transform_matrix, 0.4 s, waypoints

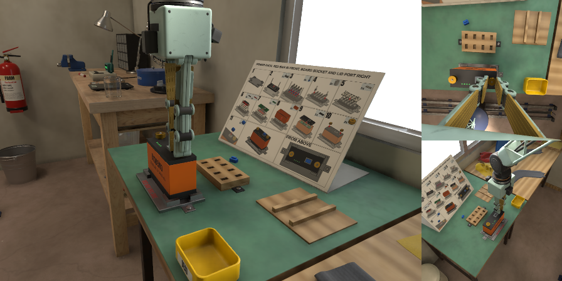R 818 -249 133, 0 0 -100, -9 -100 0, 23. Camera 620 -736 325, 46 82 -34, 88 -48 2
matrix: 0.996 -0.087 -0.002 0.818 -0.087 -0.996 -0.003 -0.249 -0.002 0.004 -1.000 0.133; gripper: 0.023

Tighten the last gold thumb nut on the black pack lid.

matrix: 0.997 -0.083 -0.003 0.818 -0.083 -0.997 -0.001 -0.249 -0.003 0.002 -1.000 0.135; gripper: 0.034
